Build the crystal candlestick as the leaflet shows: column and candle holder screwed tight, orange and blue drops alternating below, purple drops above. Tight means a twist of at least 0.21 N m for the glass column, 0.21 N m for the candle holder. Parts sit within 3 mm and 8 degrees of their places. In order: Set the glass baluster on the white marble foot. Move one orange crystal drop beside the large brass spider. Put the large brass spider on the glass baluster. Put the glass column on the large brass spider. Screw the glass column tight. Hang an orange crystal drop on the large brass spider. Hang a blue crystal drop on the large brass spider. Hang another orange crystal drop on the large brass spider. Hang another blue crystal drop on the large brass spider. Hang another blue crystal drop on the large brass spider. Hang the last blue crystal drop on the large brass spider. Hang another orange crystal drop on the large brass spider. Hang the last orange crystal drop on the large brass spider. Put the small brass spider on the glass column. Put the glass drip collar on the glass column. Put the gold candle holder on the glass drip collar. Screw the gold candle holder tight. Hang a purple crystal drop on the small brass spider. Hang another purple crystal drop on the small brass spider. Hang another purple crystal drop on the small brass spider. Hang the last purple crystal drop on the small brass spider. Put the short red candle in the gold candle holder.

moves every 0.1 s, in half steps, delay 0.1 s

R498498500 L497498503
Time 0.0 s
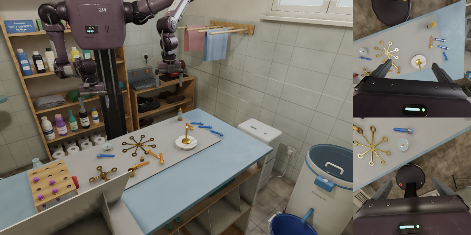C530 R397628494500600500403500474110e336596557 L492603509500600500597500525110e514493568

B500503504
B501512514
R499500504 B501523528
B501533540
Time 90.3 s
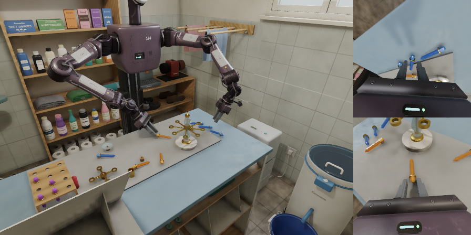C530 R474671500568572486479500402024e367575490 L559663527459591497508500400024e550562588

R504504499
hold
hold
R498500502500500500482
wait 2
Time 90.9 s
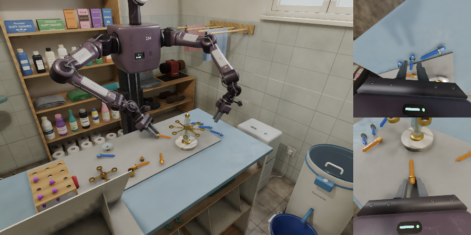C530 R475673500568572486479500402024e369576490 L559663527459591497508500400024e550562588

R500498502
hold
hold
R498496502
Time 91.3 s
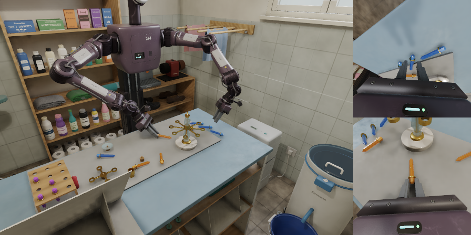C530 R475673500568572486479500402014e369576490 L559663527459591497508500400024e550562588

R494490501
R490482502
R487472505
R485468505
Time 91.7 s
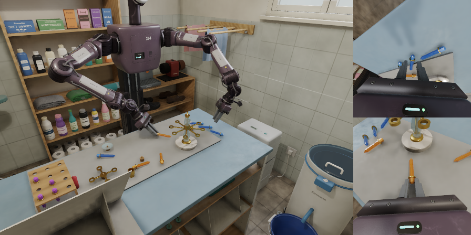C530 R474670500568572486479500402014e367575490 L559663527459591497508500400024e550562588

R486472503
R491480504
R495486503
R496490501
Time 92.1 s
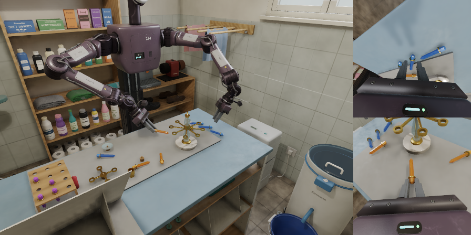C530 R471665501568572486479500402014e362572492 L559663527459591497508500400024e550562588

hold
hold
hold
R500488502494492501500
R504470501486480503500
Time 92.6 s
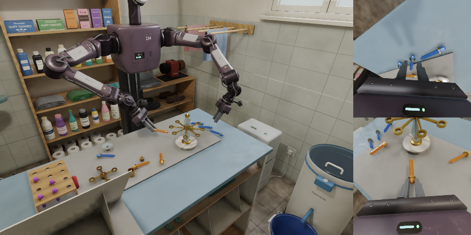C530 R471664501568572486479500402014e361572492 L559663527459591497508500400024e550562588

R511442495475462508500e499468496
R521418491463444510500e501458494
R534404486455430510500e512456489 L499498504
R545398482448420508500e529454485
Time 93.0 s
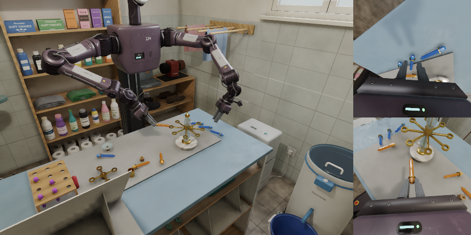C530 R474652499567573492508482402014e360566492 L559663527459591497508500400024e550562588

R552398476446416506500e544454478
R557402471446414504500e554452477
R567408462447414500500e567450477
R575412452448414495500e580446480
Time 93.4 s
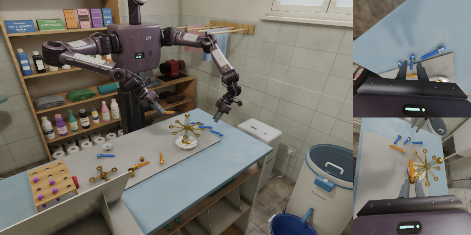C530 R485630494565576504563450441014e367555489 L559663527459591497508500400024e550562588

R577414450449414493500
R577416452450414489500
R579418458452414486500
R578422462451414482500e602446508
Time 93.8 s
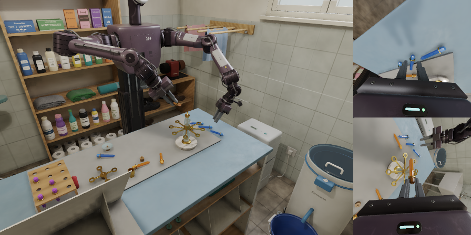C530 R502612482561577516576437513014e385543485 L559663527459591497508500400024e551562588

R573438467452414478500e604450515
R565458471453414476500
R553486474455414473500
R544514478457414471500
